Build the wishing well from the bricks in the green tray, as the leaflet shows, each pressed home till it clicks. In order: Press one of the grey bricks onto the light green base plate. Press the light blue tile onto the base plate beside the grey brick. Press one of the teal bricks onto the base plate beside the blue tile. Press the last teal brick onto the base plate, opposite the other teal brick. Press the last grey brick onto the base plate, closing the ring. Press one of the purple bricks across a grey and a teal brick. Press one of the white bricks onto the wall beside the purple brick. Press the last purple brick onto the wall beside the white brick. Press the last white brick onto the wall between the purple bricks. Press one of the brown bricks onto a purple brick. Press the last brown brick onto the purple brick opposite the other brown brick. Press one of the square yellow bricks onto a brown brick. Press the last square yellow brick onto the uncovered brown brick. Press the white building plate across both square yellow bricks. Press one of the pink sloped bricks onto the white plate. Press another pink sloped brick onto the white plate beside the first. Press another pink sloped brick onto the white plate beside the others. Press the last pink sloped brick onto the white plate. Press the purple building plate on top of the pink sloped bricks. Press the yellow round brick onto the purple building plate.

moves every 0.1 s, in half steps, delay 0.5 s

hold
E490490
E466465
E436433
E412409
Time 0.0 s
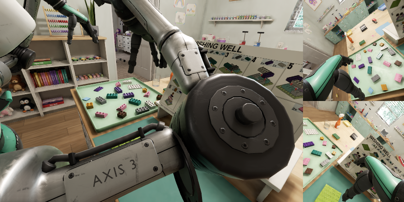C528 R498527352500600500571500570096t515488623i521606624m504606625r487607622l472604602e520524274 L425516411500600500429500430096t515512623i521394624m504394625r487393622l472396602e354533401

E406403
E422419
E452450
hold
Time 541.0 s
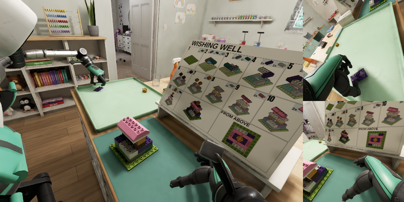C528 R529582303451572549571500570096t515488623i521606624m504606625r487607622l472604602e492534191 L415590457500600500404500528026t516481607i516425608m506456574r491460566l479461560e347533399

L499502498
L499504498
L498506497499498498500
L496508495
L496512495499498498500
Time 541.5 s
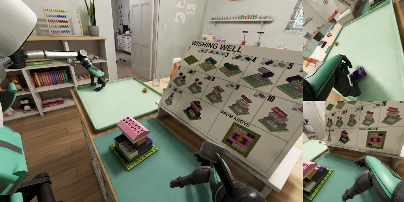C528 R529582303451572549571500570096t515488623i521606624m504606625r487607622l472604602e492534191 L415592457500600500404500528026t516481607i516425608m506456574r491460566l479461560e347533399

L498512497
L499510498
L499508498
L499506498
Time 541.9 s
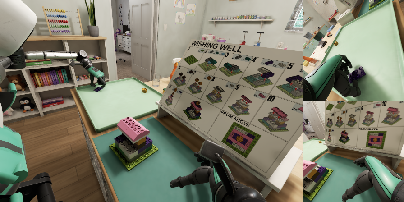C528 R529582303451572549571500570096t515488623i521606624m504606625r487607622l472604602e492534191 L415593457500600499404500527026t516481607i516425608m506456574r491460566l479461560e347534399

hold
L500500500
L500500500
hold
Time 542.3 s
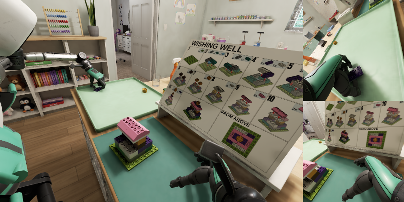C528 R529582303451572549571500570096t515488623i521606624m504606625r487607622l472604602e492534191 L414596456501600499404501527026t516481607i516425608m506456574r491460566l479461560e346535399

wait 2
L500500500
L500502500
L500502500
L500502500
L500502500
L500502500
Li500499500
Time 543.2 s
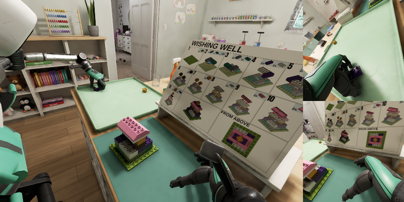C528 R529582303451572549571500570096t515488623i521606624m504606625r487607622l472604602e492534191 L414597456501600499404501527026t516481607i516425608m506456574r491460566l479461560e346535399

L500502500
hold
hold
Lt501495500i501505500
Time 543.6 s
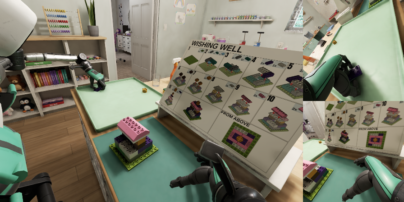C528 R529582303451572550571500570096t515488623i521606624m504606625r487607622l472604602e492534191 L414597456501600499404501527026t516481606i516425607m506456574r491460566l479461560e346535399

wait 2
Li500505500
L500502500
Lt500498500i500504500
Lt500499500i500500501
Li500501500m500500499r500499499l500500499
Lt500498499i501503499m500500497r500500497l500500497
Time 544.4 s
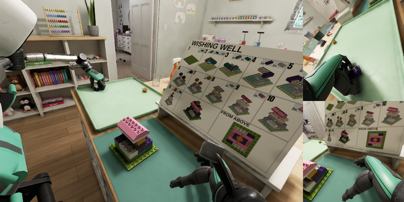C528 R529582303451572549571500570096t515488623i521606624m504606625r487607622l472604602e492534191 L414597456501600499404501527019t517477606i517430607m506456574r491460566l479461560e346535399

hold
Lt500497499i501504499m500500497r500500497l501500497
Li500504499m500500497r500500497l501499497
Lm500500497
Lm500500497r500500497l500500498
Lm500500497l500500498
hold
Lm500500497r499499499l500499499
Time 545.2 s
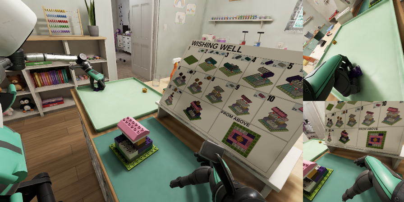C528 R529582303451572550571500570096t515488623i521606624m504606625r487607622l472604602e492534191 L414597456501600499404501527016t517475606i518433607m506456571r491460563l479461556e346535399

hold
hold
L500498500r500499499l500499499
L500494500
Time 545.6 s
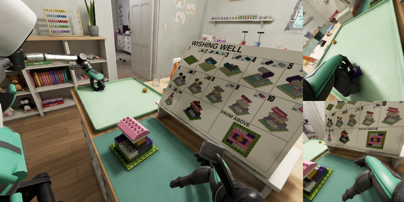C528 R529582303451572550571500570096t515488623i521606624m504606625r487607622l472604602e492534191 L414597456501600499404501527016t517475606i517433607m506456566r491460559l479460553e346535399

L500488500
L498482501502498499500
L500480500
L499480498500500500500
L499480498
L500480500
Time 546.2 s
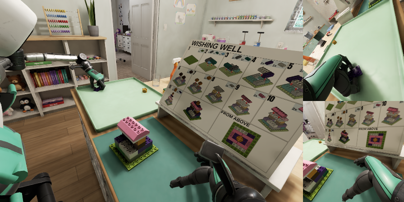C528 R529582303451572549571500570096t515488623i521606624m504606625r487607622l472604602e492534191 L414597456501600499404501527016t517475606i517433608m506456565r490459558l479459552e346535399

hold
L500496500
hold
hold
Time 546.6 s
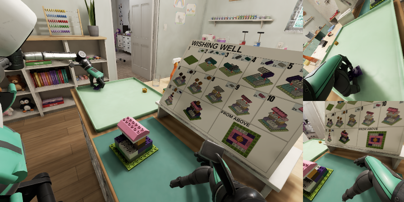C528 R529581303451572550571500570096t515488623i521606624m504606625r487607622l472604602e491534191 L414593456501600500404501526016t517475606i517433608m506456565r490459558l478459552e345534398

L503494495
L509488488
L516476478
L523468467500502500500
L530464457500510500500
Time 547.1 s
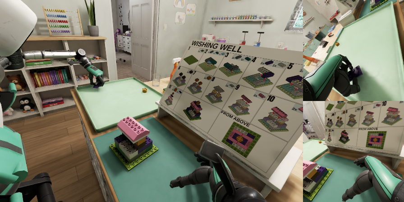C528 R529582303451572549571500570096t515488623i521606624m504606625r487607622l472604602e491534191 L414591456501600500404501526016t517475606i517433608m506456565r490459558l478459552e345534398

L533470449500518500500
L534478446500526500500
L532484444499532498500e512488506
L532488444497534500500
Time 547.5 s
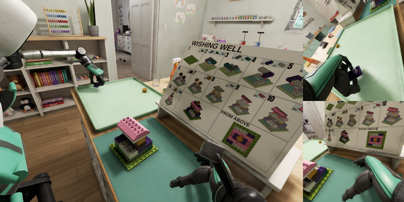C528 R529581303451572549571500570096t515488623i521606624m504606625r487607622l472604602e492534191 L417586452501600500404501527016t517475606i517433608m506456565r490459558l478459552e343534397

L532488444498534501500
L531488443500534500500
L533488441500534500500
L532488444500534500500
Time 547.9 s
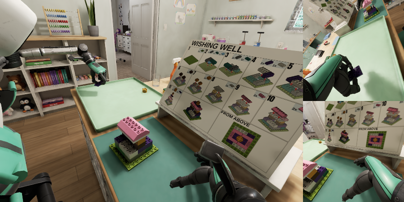C528 R529582303451572549571500570096t515488623i521606624m504606625r487607622l472604602e492534191 L424582442501600500409501541016t517475606i517433608m506456565r490459558l478459552e343533397

L531488445498534501500e530484509
L531488445498534501500e532482508
L532488444500534500500e532484508
L534488443499534498500e535488509
